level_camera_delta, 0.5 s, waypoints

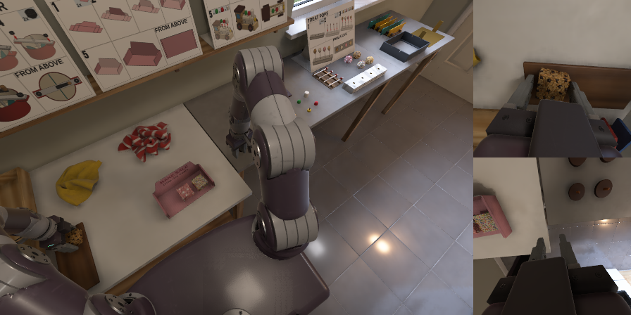R 11 734 492, 0 100 0, 77 0 63, 30. L -611 833 172, 0 100 0, 46 0 -89, 72. Base. Camera 863, 0 84 54, 100 0 0

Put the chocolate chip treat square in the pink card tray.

R500500500500500500500 L500500500500500500476 B500500500
